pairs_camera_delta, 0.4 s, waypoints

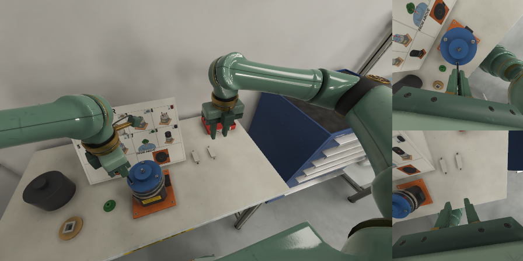R 75 11 504, 0 69 72, 96 -21 20, 30. L -207 116 435, 0 69 72, 63 56 -53, 4. Base. Camera 630, 0 -70 -72

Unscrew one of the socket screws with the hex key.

R: position x=+0 y=+0 z=+0 | L: position x=+0 y=+0 z=+0 rotation rx=+0.1 ry=+36.2 rz=+37.8 grip=-4 | base forward=+0 left=+0 turn_left=+0.0
